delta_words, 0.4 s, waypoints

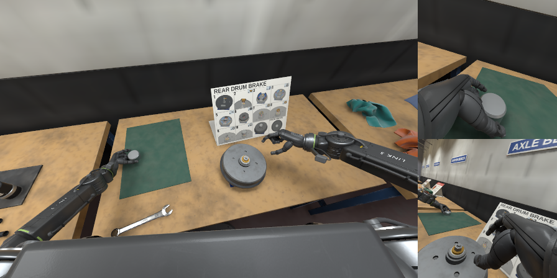R 235 462 294, -61 80 -3, -57 -40 72, 29, tips 13 11 104, 13 68 105, 5 36 62, -8 33 55, -18 33 50. L -388 623 340, 61 58 55, 67 0 -74, 51, tips 12 4 104, 13 -83 105, 6 -37 62, -8 -34 56, -18 -33 50. Base. Head -3 54. Camera 651, 0 81 58, 100 0 0

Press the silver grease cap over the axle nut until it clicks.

R right 24 up 13 away 5 tipaway 13 ccw 17 tipright 8 open 1t499499500i500500500m500500500r500500500l500500500 L right 2 down 3 away 2 tipaway 0 close 1t500500500i500500500m499500501r500500500l500500500 B500500500
